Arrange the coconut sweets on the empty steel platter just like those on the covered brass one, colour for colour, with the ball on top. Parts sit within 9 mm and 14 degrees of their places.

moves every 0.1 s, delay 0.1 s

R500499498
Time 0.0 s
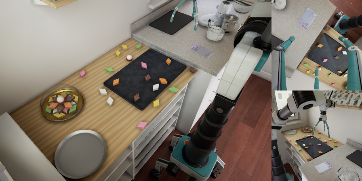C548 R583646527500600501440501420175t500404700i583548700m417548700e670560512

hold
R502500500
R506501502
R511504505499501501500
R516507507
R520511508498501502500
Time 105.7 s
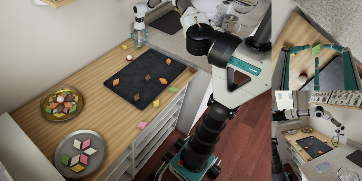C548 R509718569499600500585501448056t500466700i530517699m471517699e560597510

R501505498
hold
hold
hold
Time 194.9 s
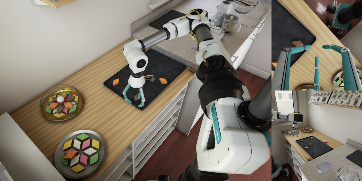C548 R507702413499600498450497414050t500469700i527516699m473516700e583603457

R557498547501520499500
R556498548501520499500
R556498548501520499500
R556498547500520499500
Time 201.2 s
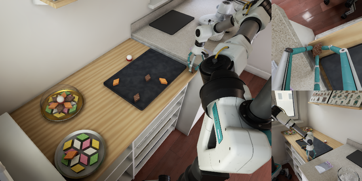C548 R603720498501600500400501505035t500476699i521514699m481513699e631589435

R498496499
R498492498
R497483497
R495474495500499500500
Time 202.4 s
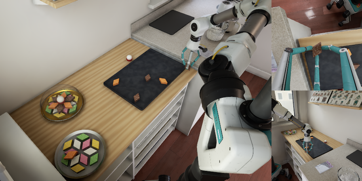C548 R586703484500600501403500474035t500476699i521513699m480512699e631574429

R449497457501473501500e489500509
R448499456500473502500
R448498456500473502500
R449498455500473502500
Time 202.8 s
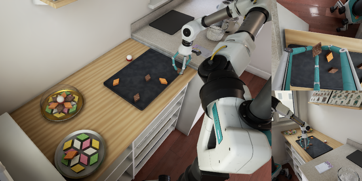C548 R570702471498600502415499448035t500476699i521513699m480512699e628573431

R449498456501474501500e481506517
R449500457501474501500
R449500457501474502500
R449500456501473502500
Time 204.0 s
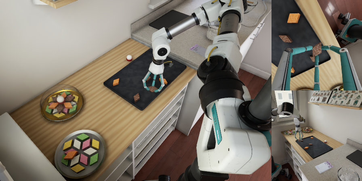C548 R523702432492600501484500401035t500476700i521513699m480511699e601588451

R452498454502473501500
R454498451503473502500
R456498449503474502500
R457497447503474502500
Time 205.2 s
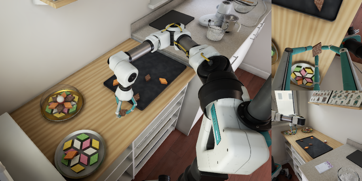C548 R480702388487599502563510423035t500476699i521513699m480511699e544630452

R458499447504474502500
R458500447504474502500
R459500448503473502500
R459499447503473502500
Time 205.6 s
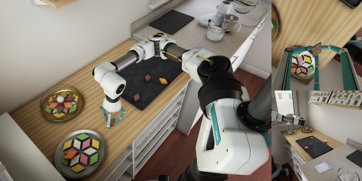C548 R467702372485599502582513444035t500476699i521513699m480511699e524637441

R459498448503473502500
R458498448504474502500
R458498449504474502500
R458499449504474502500
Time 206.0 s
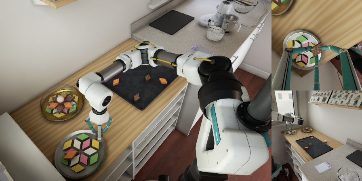C548 R453702356483599501594516470035t500476699i521513699m480511699e508640429

R458502449503477502500
R459506451502481502500
R465511457501487502500
R472515465
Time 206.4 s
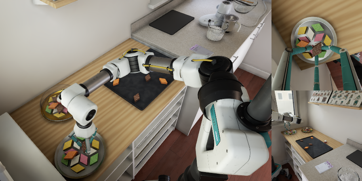C548 R440703341482598500598518493035t500476699i521513699m480511699e497640415

R482517476
R490518485500499501500i494492498m502497500
R495517492
R499515496
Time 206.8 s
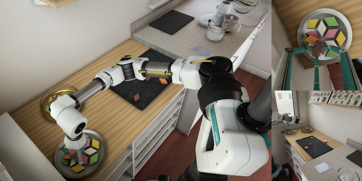C548 R434709334481598500598518498035t500476699i521513699m480511699e494642409

R501512498
R501509499
R501505499
hold
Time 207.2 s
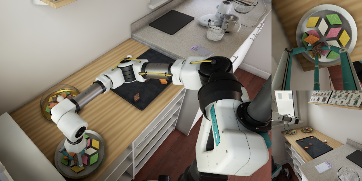C548 R433713333481598499598519498035t500476699i521513699m480511700e494644408

hold
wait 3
R502499499
R503499499
hold
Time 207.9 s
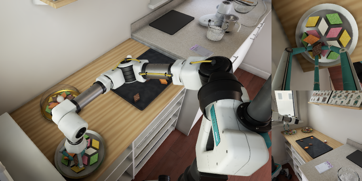C548 R434713333481598499598519498035t500476699i521513699m480511700e494644408

hold
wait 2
R503501498
R504502498t500506499i496494499m502497499
R504503498t500502500i499498500m501499500
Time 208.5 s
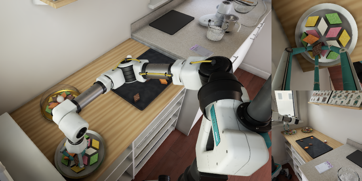C548 R434714333481598499598519498036t500476700i521513699m480511700e494645408

Rt500499500i501500500m499500500
Ri501501500m498501500
Rt500499500i502501500m498501500
Rt500498500i502501500m498501500
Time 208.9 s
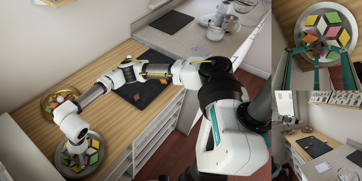C548 R435714333481598499598519498039t500474700i523514699m478512700e495645409

Rt500497500i503501500m497502500
Ri502500500m497502500
hold
hold
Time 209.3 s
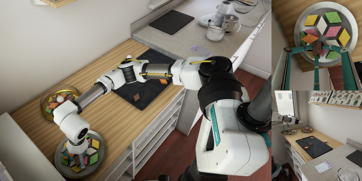C548 R435714333481598499598519498046t500471700i525515699m475514700e495645409

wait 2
R501496499t500499500
R501492499t500498500i502501500m498501500
R502484500t500495500i504502500m496503500
R503476503i504502500
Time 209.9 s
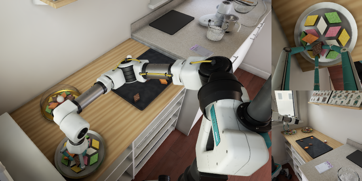C548 R435713333481598499598519498051t500468700i527516699m473516700e495644409

R509472513500500499500
R516471526500501499500
R524476541500502498500
R531481551500502498500
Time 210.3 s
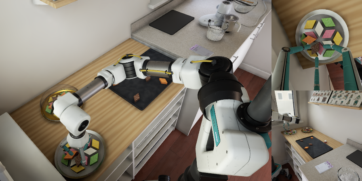C548 R438705339482598499598518497056t500466700i530517699m471517700e497641415

R536487557500503497500e539487551
R538492560
R539496561500503497500
R540499561500503497500
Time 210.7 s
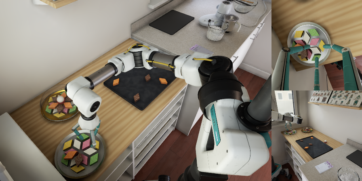C548 R449702358484599500599516494056t500466700i530517699m471517700e510637431

R541499561500503497500
R541499560501503497500
R541499561501503497500
R539499562500503497500
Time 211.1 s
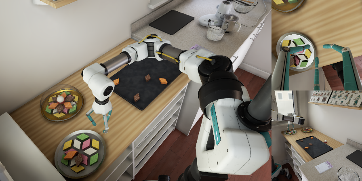C548 R462702377486599500599514491056t500466700i530517699m471517700e528633444

R539499563500503497500
R538500563500503497500
R538499563500503497500
R538499563500503497500
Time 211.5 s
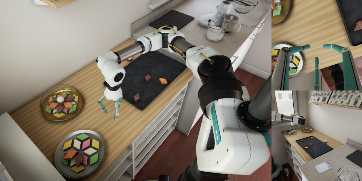C548 R474702396489599500599511488056t500466700i530517699m471517700e548626454

R538499563500503497500
R539500562500503498500
R539499562500503498500
R539498562500503498500
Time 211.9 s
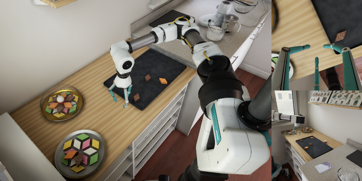C548 R485703416492600500599508485056t500466700i530517699m471517700e567616458

R539497562500503497500
R539496562500504497500
R538498562
R538499562501503498500
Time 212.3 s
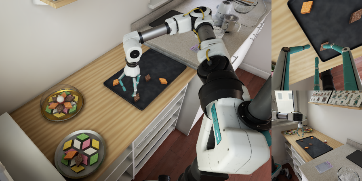C548 R497702435495600500598505481056t500466700i530517699m471517700e583605458

R537499562501503498500e536476492
R537498561501503498500
R537499560500503497500
R537500560500503498500
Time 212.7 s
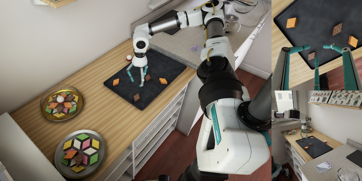C548 R509702455497600500598503478056t500466700i530517699m471517700e594598455

R536508557500503498500
R534517552
R528525542
R521528531
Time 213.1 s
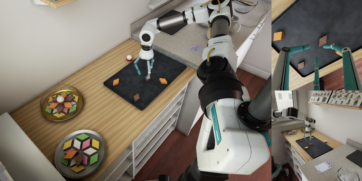C548 R519707471499600500597501476056t500466700i530517699m471517700e598595454

R513528519
R507526509
R503522503
R501518500
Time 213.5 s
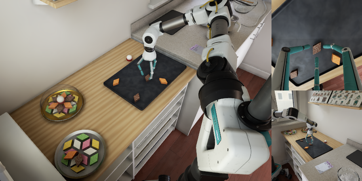C548 R522715476499600500597501476056t500466700i530517699m471517700e596596454

R500512500
R500508499
R500504499
R500502498
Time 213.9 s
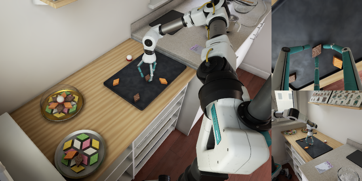C548 R522719477499600500597501476056t500466700i530517699m471517700e595598455

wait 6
R500498498
hold
hold
R501498497
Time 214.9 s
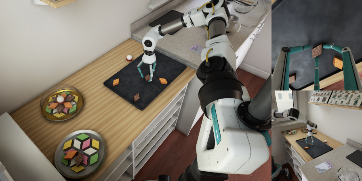C548 R522719477499600500597501476056t500466700i530517699m471517700e594598455

R502499497t500504500i498499500m503498500
Rt500506500i496498500m505497500
R502499498t500506500i496498500
Rt500506500i496498500m505497500
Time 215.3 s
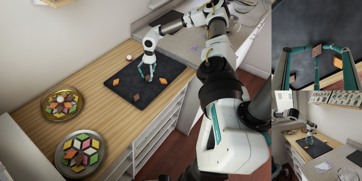C548 R522719476499600500597501476046t500471700i526515699m475515700e594598455

Rt500506500i496498500m505497500
Rt500506500i496498500m505497500
Rt500501500i496497500m501499500
Rt500504498i496497499m505497498
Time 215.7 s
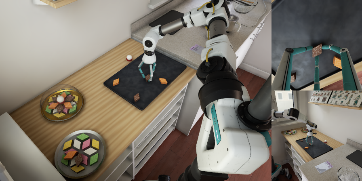C548 R522719476499600500597501476038t500476700i523514700m478513700e595597455

Rt500509497i491494497m510494496
Ri492495497
Rt500508498m508494498
hold
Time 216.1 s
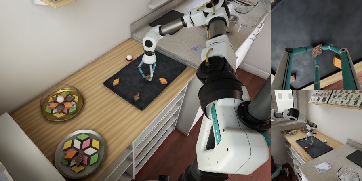C548 R522719476499600500597501476035t500477699i522514699m481512699e595597455

Ri492494497m506495498
Ri493492498m503497499
hold
Ri495491498m502498499
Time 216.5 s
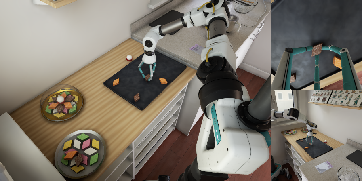C548 R522719476499600500597501476033t500477699i521514699m483510699e594597455

hold
hold
R501496499
R500491499
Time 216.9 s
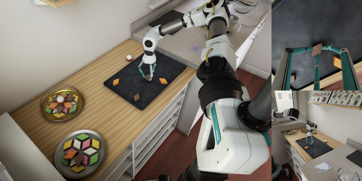C548 R522719476499600500597501476033t500477699i522514699m483510698e595597455

R500483497
R498475494500499500500
R492467487500497500500i495491498m501498500
R483463478500495501500
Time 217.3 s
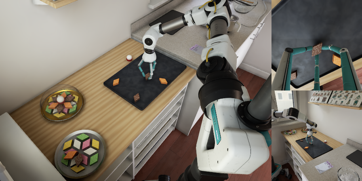C548 R522713475499600500597501477033t500477699i522513699m483510698e596595454

R474463466499491501500
R467467456499488502500
R462476450499484503500
R459486446499482503500
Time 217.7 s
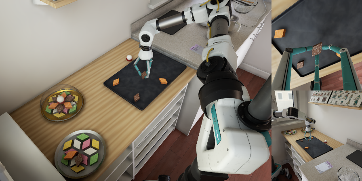C548 R512703464497600500599503488033t500477699i522513699m483510699e595595454

R457493445498480503500
R456497443498479503500
R456499442498479504500i494492498m500498500
R456500440498479504500
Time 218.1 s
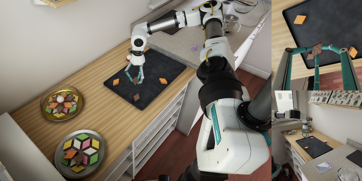C548 R499702447494600497599506509033t500477699i522513699m483510699e587602457

R456499440498479504500
R456499441499479504500
R455498441499479504500
R455497440499479504500
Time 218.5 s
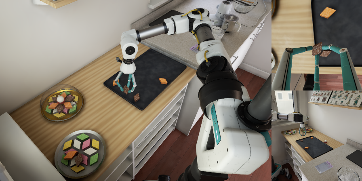C548 R485702429491599494595510531033t500477699i522513699m483510699e574613458

R456497440499479504500e449531495
R457498440498479504500
R457499440498479505500
R457500441499479505500
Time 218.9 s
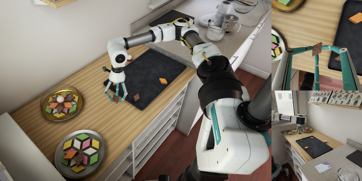C548 R471702411489599490585515551033t500477699i522513699m483510699e558623456

R457500441499479505500
R457499441499478504500
R457498441499478504500
R456497441499479504500
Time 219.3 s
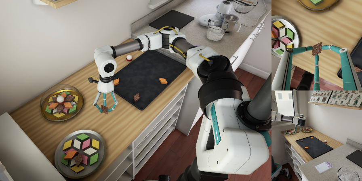C548 R457702393488598486570519569033t500477699i522513699m483510699e540631450

R455497442499479504500
R454497442499479504500
R455498442499479504500
R456499442499479505500
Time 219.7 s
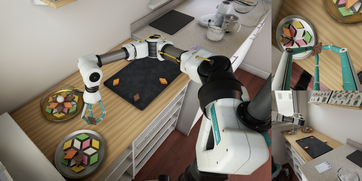C548 R442702375488598482552522582033t500477699i522513699m483510699e522637440

R458502442498481504500e453508462
R460505444499484504500
R466511452
R472514461
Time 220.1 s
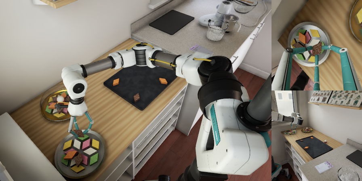C548 R429704358488597478536525590033t500477699i522513699m483510699e508639428

R481517473500498501500
R488517483
R494517491
R498516497
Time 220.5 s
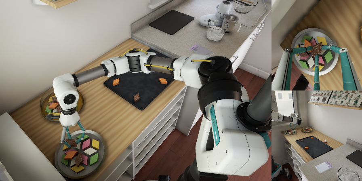C548 R424709352488597478534525591033t500477699i522513699m483510699e503642422

R500512498
R501509499
R501505499
hold
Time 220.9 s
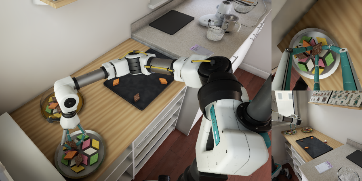C548 R424713352488597478534525591033t500477699i522513699m483510699e503644421

hold
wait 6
R502500499
R503502499t500505499i495494498m500499500
Rt500502500i498498500
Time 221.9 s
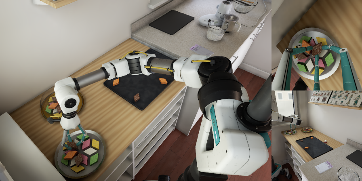C548 R424714352488597478534525591033t500477699i522513699m483510699e503644421

Rt500499500i501500500m499500500
Rt500499500i501500500m499501500
Ri501500500m499501500
hold
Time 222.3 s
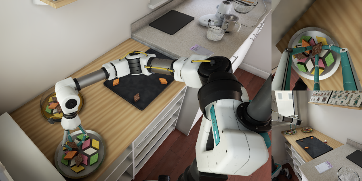C548 R424714352488597478534525591037t500475700i524514700m482511699e504644421

Rt500498500i502501500m498501500
Rt500496500i504502500m497502500
Ri503501500m497502500
Ri501500500m495502500
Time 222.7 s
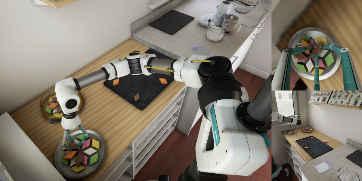C548 R424714352488597478534525591044t500472700i527516700m479513699e504644421

Rt500499500i498499500m496502500
hold
hold
R501496499t500499500
R501492499t500498500i502501500m498501500
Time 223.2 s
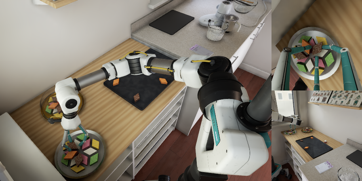C548 R424714352488597478534525591046t500471700i526515700m475515699e504644421

R502484500
R505477503
R513472511
R523471521501501499500
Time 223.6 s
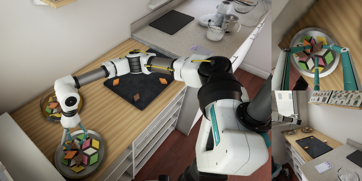C548 R425709353488597478534525591050t500469700i527516700m473516699e504642423

R535476532
R544482539502502498500
R550489545502502498500
R553493547503503498500
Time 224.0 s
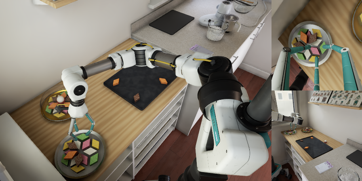C548 R437703364488597480536523590050t500469700i527516700m473516699e514638434

R554496549503503498500
R553497549503503497500
R553499549503503497500
R552499548503503497500
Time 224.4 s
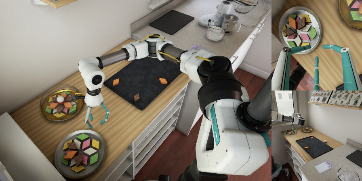C548 R453702379489598483539520590050t500469700i527516700m473516699e531634446

R553500548503503497500
R553499549503503498500
R553500549503503498500
R553499549503503498500
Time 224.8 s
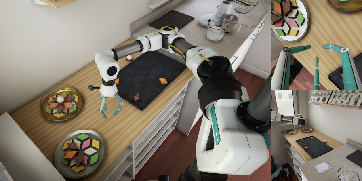C548 R469702395491599486543516589050t500469700i527516700m473516699e549627454

R552499549503503497500
R552498549
R552498549502503497500
R553498548503503498500
